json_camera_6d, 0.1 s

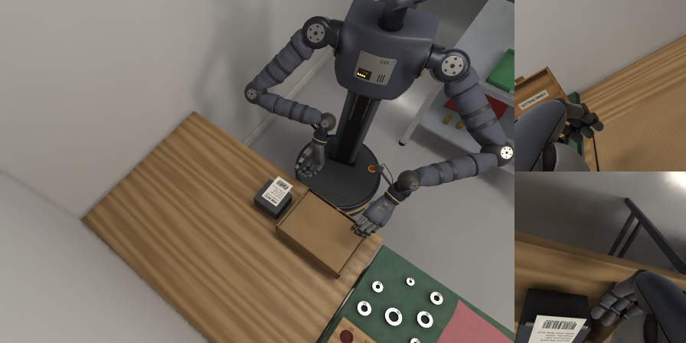R 172 -8 1408, -70 71 -3, 47 49 73, 26, tips 15 27 124, 21 67 125, 4 68 125, -13 68 122, -27 70 109. L 369 179 1237, -31 52 80, 61 -54 59, 74, tips 15 -2 125, 21 -91 125, 4 -91 126, -13 -92 121, -27 -91 108. Base. Camera 1386, -5 -44 -89
{"right": {"position": [0.172, -0.008, 1.408], "rotation": [-0.539, -0.500, 0.677, 0.466, 0.493, 0.735], "gripper": 0.026, "thumb": [0.015, 0.027, 0.124], "index": [0.021, 0.067, 0.125], "middle": [0.004, 0.068, 0.125], "ring": [-0.013, 0.068, 0.122], "little": [-0.027, 0.070, 0.109]}, "left": {"position": [0.369, 0.179, 1.237], "rotation": [-0.733, -0.664, 0.146, 0.605, -0.539, 0.586], "gripper": 0.074, "thumb": [0.015, -0.002, 0.125], "index": [0.021, -0.091, 0.125], "middle": [0.004, -0.091, 0.126], "ring": [-0.013, -0.092, 0.121], "little": [-0.027, -0.091, 0.108]}, "base": [0.000, 0.000, 0.000]}

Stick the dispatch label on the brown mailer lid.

{"right": {"position": [0.166, -0.009, 1.416], "rotation": [-0.619, -0.512, 0.595, 0.366, 0.482, 0.796], "gripper": 0.026, "thumb": [0.015, 0.026, 0.124], "index": [0.021, 0.068, 0.125], "middle": [0.004, 0.068, 0.125], "ring": [-0.013, 0.068, 0.122], "little": [-0.027, 0.070, 0.109]}, "left": {"position": [0.369, 0.179, 1.237], "rotation": [-0.733, -0.664, 0.146, 0.605, -0.539, 0.586], "gripper": 0.074, "thumb": [0.015, -0.002, 0.125], "index": [0.021, -0.092, 0.125], "middle": [0.004, -0.092, 0.126], "ring": [-0.013, -0.092, 0.121], "little": [-0.028, -0.093, 0.107]}, "base": [0.000, 0.000, 0.000]}
